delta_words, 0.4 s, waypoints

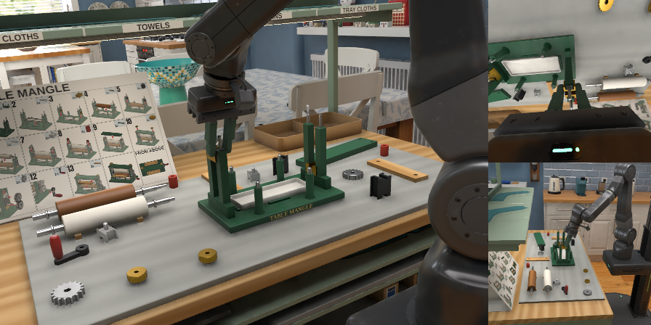R -63 240 808, -16 95 29, -87 0 -49, 22. Base. Camera 1184, -2 32 95, 100 7 0

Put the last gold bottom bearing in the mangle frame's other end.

R down 10 tipaway 0 close 8 B500500500
